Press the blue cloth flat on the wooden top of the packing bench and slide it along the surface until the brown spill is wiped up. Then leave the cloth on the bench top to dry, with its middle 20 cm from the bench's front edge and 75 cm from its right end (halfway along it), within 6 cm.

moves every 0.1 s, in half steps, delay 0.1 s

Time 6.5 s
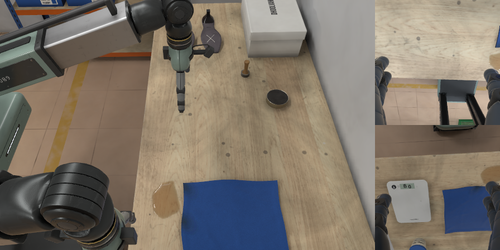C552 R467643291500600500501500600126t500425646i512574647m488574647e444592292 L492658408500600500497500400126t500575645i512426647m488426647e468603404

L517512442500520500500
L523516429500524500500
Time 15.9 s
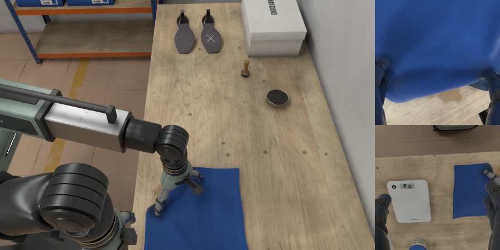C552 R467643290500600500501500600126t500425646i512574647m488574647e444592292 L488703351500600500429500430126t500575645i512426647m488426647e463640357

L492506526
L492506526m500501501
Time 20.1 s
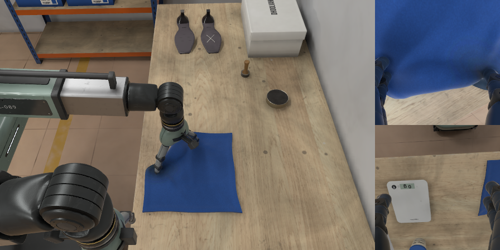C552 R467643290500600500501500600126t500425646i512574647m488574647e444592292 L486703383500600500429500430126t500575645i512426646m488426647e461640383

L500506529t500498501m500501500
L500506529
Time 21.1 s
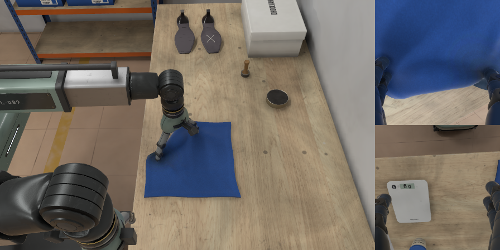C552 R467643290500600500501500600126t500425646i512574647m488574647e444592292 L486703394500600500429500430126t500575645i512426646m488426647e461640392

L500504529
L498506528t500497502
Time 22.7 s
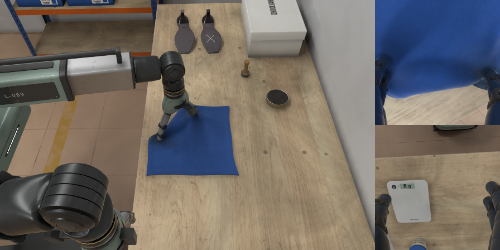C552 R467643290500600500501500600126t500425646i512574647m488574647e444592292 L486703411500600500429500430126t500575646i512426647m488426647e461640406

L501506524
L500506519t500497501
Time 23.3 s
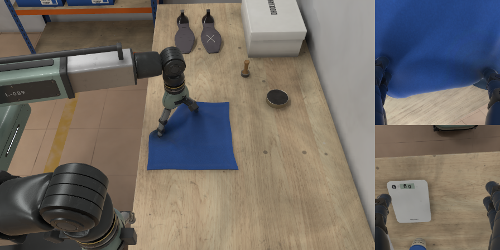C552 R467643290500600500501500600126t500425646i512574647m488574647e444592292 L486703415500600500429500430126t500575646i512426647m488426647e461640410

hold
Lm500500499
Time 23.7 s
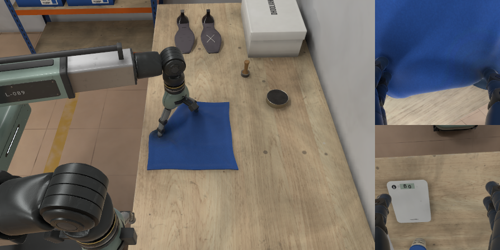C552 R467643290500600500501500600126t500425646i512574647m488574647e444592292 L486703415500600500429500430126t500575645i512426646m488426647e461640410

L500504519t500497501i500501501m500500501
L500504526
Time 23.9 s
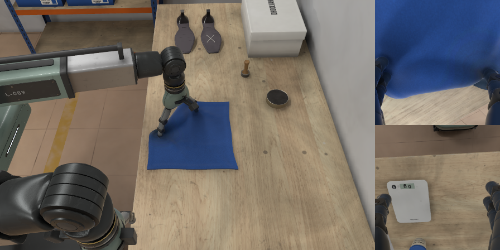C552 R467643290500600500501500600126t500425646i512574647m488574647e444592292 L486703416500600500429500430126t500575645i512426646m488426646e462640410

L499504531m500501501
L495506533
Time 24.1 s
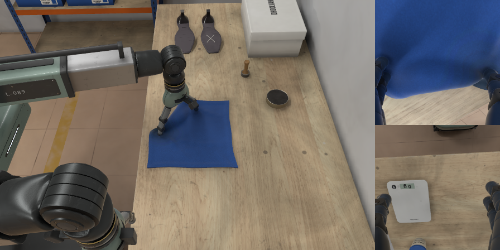C552 R467643290500600500501500600126t500425646i512574647m488574647e444592292 L486703417500600500429500430126t500575645i512426646m488425646e462640411

L493506532
L489506531t500498501
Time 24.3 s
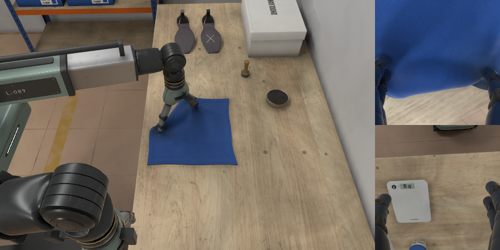C552 R467643290500600500501500600126t500425646i512574647m488574647e444592292 L486703420500600500429500430126t500575645i512426646m488426647e462640413

L487506530
L487506530
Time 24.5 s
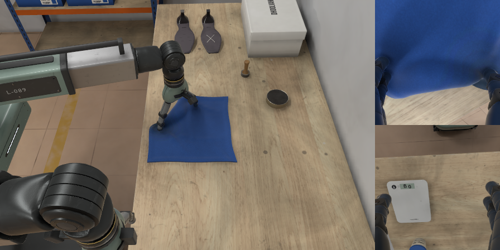C552 R467643290500600500501500600126t500425646i512574647m488574647e444592292 L485703422500600500429500430126t500575645i512426646m488426647e461640415

L487506530
L489506531i500501501
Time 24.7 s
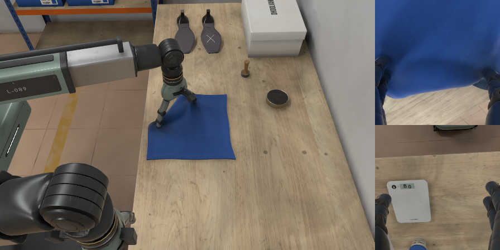C552 R467643290500600500501500600126t500425646i512574647m488574647e444592292 L484703424500600500429500430126t500575645i512426646m488426647e460640417

L492506533
L499506531
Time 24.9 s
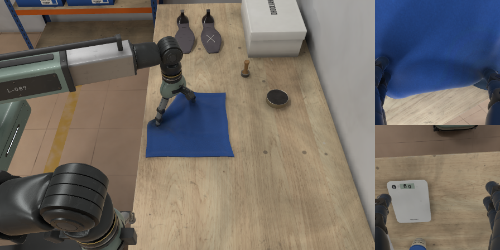C552 R467643290500600500501500600126t500425646i512574647m488574647e444592292 L483703427500600500429500430126t500575645i512426646m488426647e459640420

L508506517m500502501
L517504504
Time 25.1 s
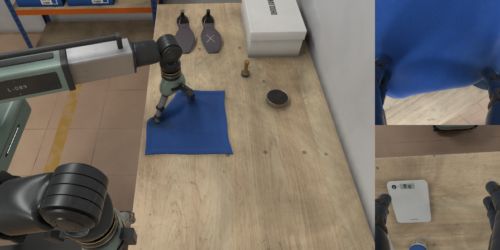C552 R467643290500600500501500600126t500425646i512574647m488574647e444592292 L483703430500600500429500430126t500575645i512426647m488426647e460640422

L520506492m500501500
L523506484
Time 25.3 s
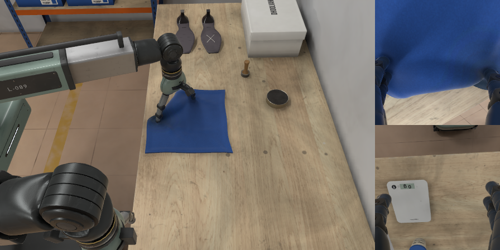C552 R467643291500600500501500600126t500425646i512574647m488574647e444592292 L484703430500600500429500429126t500575645i512426647m488427647e461640421

L523506479
L523506477
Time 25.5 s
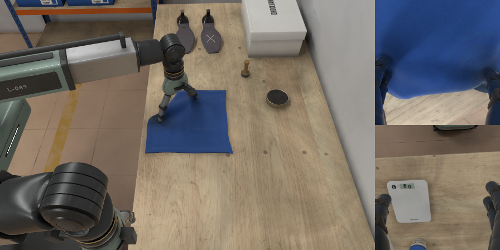C552 R467643291500600500501500600126t500425646i512574647m488574647e444592292 L486703429500600501429500429126t500575645i512426647m488426647e462640421

L523506477
L523506477
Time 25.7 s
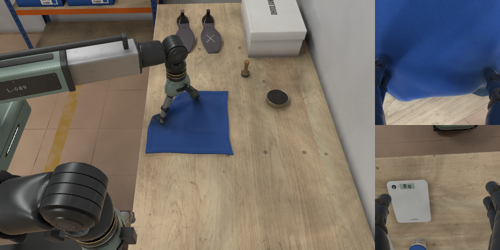C552 R467643291500600500501500600126t500425646i512574647m488574647e444592292 L487703427500600501429500429126t500575646i512426647m488426646e464640420

L520506480
L517506485
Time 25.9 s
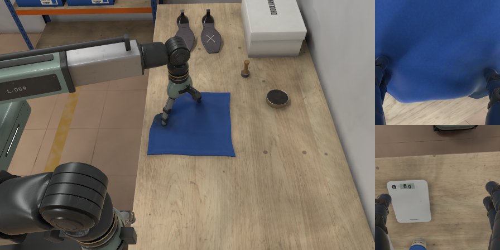C552 R467643291500600500501500600126t500425646i512574647m488574647e444592292 L489703426500600501429500429126t500575646i512425647m488426646e465640418

L511506491t500498501m500501501
hold
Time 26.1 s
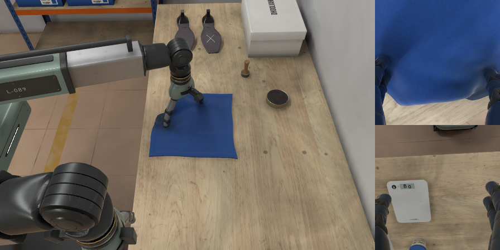C552 R467643291500600500501500600126t500425646i512574647m488574647e444592292 L491703424500600501429500429126t500575646i512425647m488426646e467640417

hold
Lm500502501
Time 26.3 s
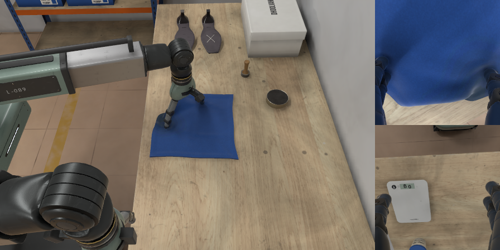C552 R467643291500600500501500600126t500425646i512574647m488574647e444592292 L491703424500600501429500429126t500575646i512425647m488425647e467640417

hold
L502506497i500502500
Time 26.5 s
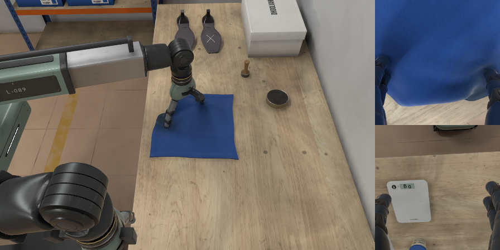C552 R467643291500600500501500600126t500425646i512574647m488574647e444592292 L491703424500600501429500429126t500575646i512425647m488425647e467640417

L505506496t500499500
L507506493i500503500
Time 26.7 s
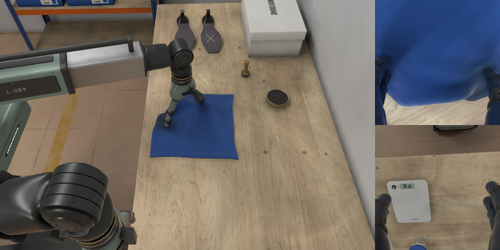C552 R467643291500600500501500600126t500425646i512574647m488574647e444592292 L491703424500600501429500429126t500575646i512425646m488425647e467640417

L512506489
L515506484i500502501
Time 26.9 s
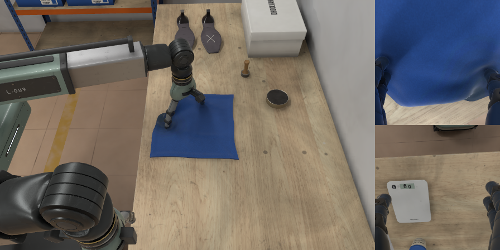C552 R467643291500600500501500600126t500425646i512574647m488574647e444592292 L491703424500600501429500429126t500575645i512426646m488425647e467640417

L518506481t500498501i500501501m500503501
L520504477
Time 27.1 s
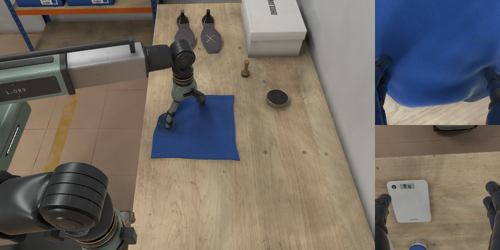C552 R467643291500600500501500600126t500425646i512574647m488574647e444592292 L492703423500600501429500429126t500575645i512427646m488425647e468640416

L520504477
L522506478t500497501
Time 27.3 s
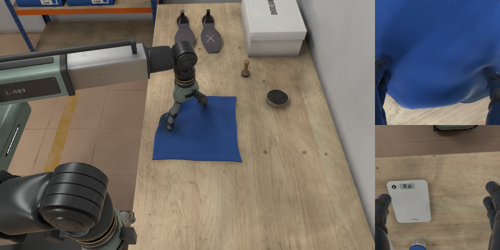C552 R467643291500600500501500600126t500425646i512574647m488574647e444592292 L494703421500600501429500429126t500575645i512426646m488426647e470640415

L522506478i500501501
L522506478
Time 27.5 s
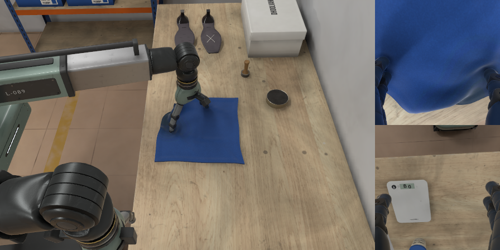C552 R467643291500600500501500600126t500425646i512574647m488574647e444592292 L495703419500600501429500429126t500575645i512426646m488426647e471640413

L522506478t500498501
L523506477
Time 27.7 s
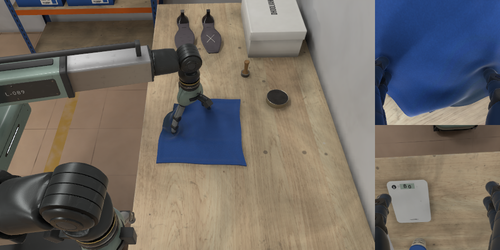C552 R467643291500600500501500600126t500425646i512574647m488574647e444592292 L497703418500600501429500429126t500574646i512426647m488426647e473640412

L521506475t500497502
L521506475
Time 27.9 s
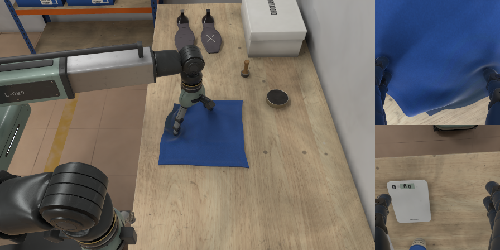C552 R467643291500600500501500600126t500425646i512574647m488574647e444592292 L499703416500600501429500429126t500574646i512426647m488426647e474640411

L519506479
L517506482
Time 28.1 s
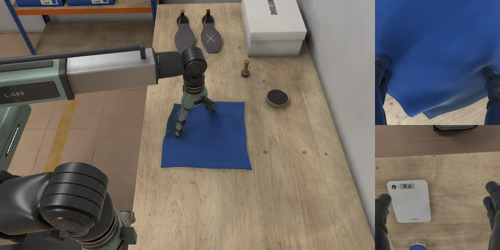C552 R467643291500600500501500600126t500425646i512574647m488574647e444592292 L500703415500600501429500430126t500574646i512426647m488426647e476640409

L512506486t500498500m500502500
hold
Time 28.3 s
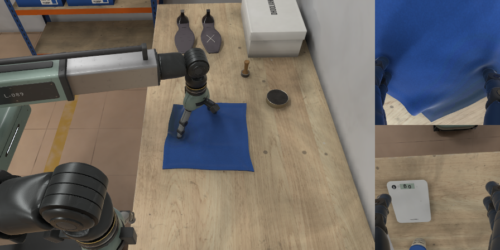C552 R467643291500600500501500600126t500425646i512574647m488574647e444592292 L502703413500600500429500430126t500574646i512426647m488426647e477640408

Lt500499500
hold
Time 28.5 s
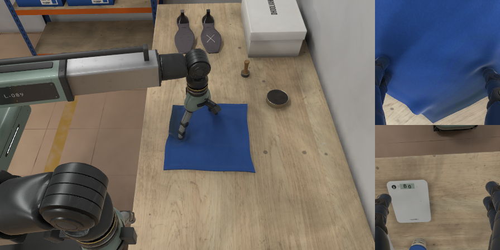C552 R467643291500600500501500600126t500425646i512574647m488574647e444592292 L502703412500600500429500430126t500574646i512426647m488427646e478640408

L502506497m500501501
hold
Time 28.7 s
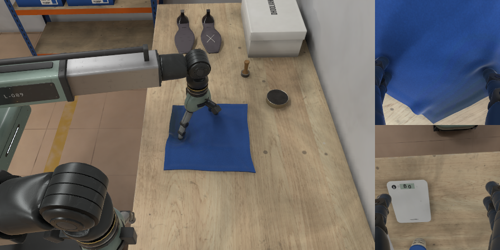C552 R467643291500600500501500600126t500425646i512574647m488574647e444592292 L502703412500600500429500430126t500574646i512426647m488427646e478640408

hold
L502500497m500501501
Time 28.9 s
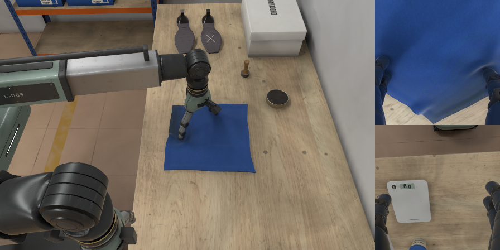C552 R467643291500600500501500600126t500425646i512574647m488574647e444592292 L502703412500600500429500430126t500574646i512426647m488426647e478640407

L501490498i500502501
L501474498
